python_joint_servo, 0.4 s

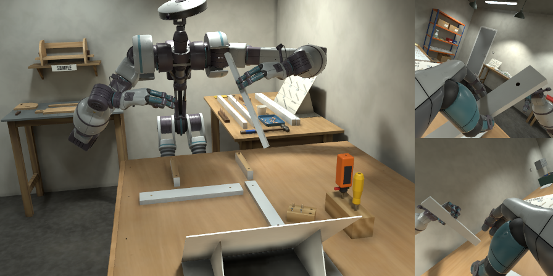R joints 51 38 -7 114 104 -63 19, 632 -121 1142, -26 87 -41, 85 41 32, 72, tips 22 12 153, 30 104 155, 6 104 154. L joints 107 72 -78 109 151 -39 -6, 653 184 1209, -27 -83 -49, -86 43 -26, 38, tips 22 -27 153, 29 -86 154, 6 -86 155. Torso joints 453. Base. Camera 2153 -198 1496, -94 15 -31, 16 99 -3
right.servo_j([0.889, 0.659, -0.130, 1.995, 1.811, -1.092, 0.336])
right.gripper.move(0.072)
right.move_thumb(0.022, 0.012, 0.153)
right.move_index(0.030, 0.104, 0.155)
right.move_middle(0.006, 0.104, 0.154)
left.servo_j([1.869, 1.262, -1.358, 1.903, 2.635, -0.689, -0.105])
left.gripper.move(0.038)
left.move_thumb(0.022, -0.027, 0.153)
left.move_index(0.029, -0.086, 0.154)
left.move_middle(0.006, -0.086, 0.155)
torso.move(0.453)
base.move(0.000, 0.000, 0.000)

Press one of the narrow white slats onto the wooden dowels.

right.servo_j([0.850, 0.638, -0.160, 2.101, 1.635, -0.894, 0.707])
right.move_middle(0.006, 0.105, 0.154)
left.servo_j([1.822, 1.269, -1.334, 2.048, 2.584, -0.407, 0.177])
left.gripper.move(0.024)
left.move_thumb(0.026, -0.067, 0.140)
left.move_index(0.030, -0.060, 0.146)
left.move_middle(0.006, -0.071, 0.149)
